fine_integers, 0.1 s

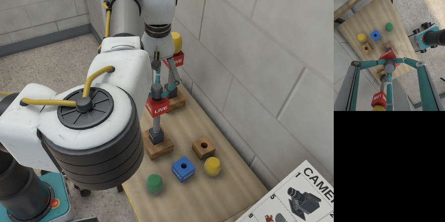R 532 -159 291, 0 0 -100, -54 84 0, 28, tips 0 -20 198, 19 10 199, -17 10 199. Camera 305 -649 864, 30 56 -77, 90 -43 3
53238,-15895,29088,-8916,30119,-28,2797,0,-1964,19847,1889,975,19888,-1734,1045,19909

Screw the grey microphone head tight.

53246,-16013,29069,683,31418,-12,1326,0,-1217,19617,650,397,19493,-561,275,19464
